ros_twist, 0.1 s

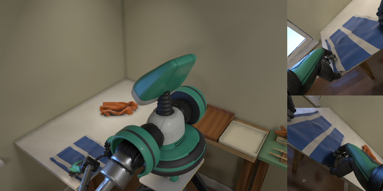R 395 -17 19, 10 1 -99, 99 7 10, 41, tips 15 19 124, 21 75 125, 4 75 125, -13 76 121, -28 77 109. L 397 211 18, 10 0 -100, -99 5 -10, 42, tips 15 -18 125, 21 -75 125, 4 -75 125, -13 -76 121, -28 -78 109. Base. Camera -427 751 1072, 52 -68 -51, -80 -61 0

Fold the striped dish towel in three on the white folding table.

right_twist: {linear: {x: 0.000, y: 0.000, z: 0.000}, angular: {x: 0.00, y: 0.00, z: 0.00}}
right_gripper: {position: 0.038}
right_thumb: {thumb_x: -0.001, thumb_y: 0.026, thumb_z: 0.000}
right_index: {index_x: 0.000, index_y: -0.024, index_z: -0.001}
right_middle: {middle_x: 0.000, middle_y: -0.031, middle_z: 0.000}
right_ring: {ring_x: 0.000, ring_y: -0.025, ring_z: 0.000}
right_little: {little_x: -0.001, little_y: -0.026, little_z: 0.000}
left_twist: {linear: {x: 0.000, y: 0.000, z: 0.000}, angular: {x: 0.00, y: 0.00, z: 0.00}}
left_gripper: {position: 0.038}
left_thumb: {thumb_x: -0.001, thumb_y: -0.033, thumb_z: -0.001}
left_index: {index_x: 0.000, index_y: 0.025, index_z: 0.000}
left_middle: {middle_x: 0.000, middle_y: 0.031, middle_z: 0.000}
left_ring: {ring_x: 0.000, ring_y: 0.025, ring_z: 0.000}
left_little: {little_x: 0.000, little_y: 0.029, little_z: 0.000}
cmd_vel: {linear: {x: 0.000, y: 0.000}, angular: {z: 0.00}}
